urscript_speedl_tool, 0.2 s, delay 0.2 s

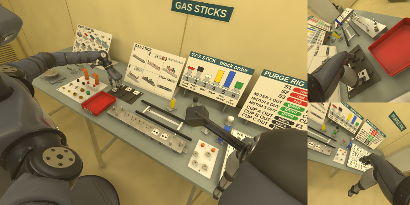R 192 312 139, 0 100 0, 71 0 70, 96, tips 15 -12 123, 21 106 124, 4 106 125, -13 107 122, -28 104 102. L -223 634 851, 0 100 0, -82 0 57, 45, tips 15 -17 124, 24 -77 125, 6 -77 125, -10 -40 66, -22 -39 59. Base. Camera 1520, 5 66 75, 100 -8 0

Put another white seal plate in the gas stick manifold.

speedl(in_tool([0.000, 0.000, 0.000, 0.00, 0.00, 0.00]), a=5) # right
rq_move(0) # right
set_thumb([0.000, 0.000, 0.000]) # right
set_index([0.000, 0.000, 0.000]) # right
set_middle([0.000, 0.000, 0.000]) # right
set_ring([0.000, 0.000, 0.000]) # right
set_little([0.000, 0.000, 0.000]) # right
speedl(in_tool([0.000, 0.003, 0.000, 0.02, 0.00, 0.04]), a=5) # left
rq_move(134) # left
set_thumb([0.000, 0.000, 0.000]) # left
set_index([0.000, 0.000, 0.000]) # left
set_middle([0.000, 0.000, 0.000]) # left
set_ring([0.000, 0.000, 0.000]) # left
set_little([0.000, 0.000, 0.000]) # left
set_base([0.000, 0.000, 0.00])
